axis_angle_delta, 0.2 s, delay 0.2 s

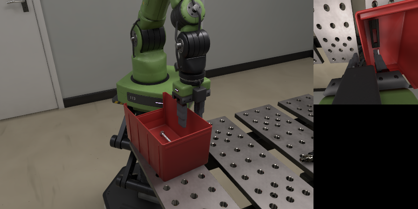R 253 233 892, 0 0 -100, 79 -61 0, 46. Camera 893 409 1313, -80 -35 -49, -39 92 -3

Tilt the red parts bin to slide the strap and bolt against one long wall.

position: 0.0 0.0 0.0; gripper: 0.6
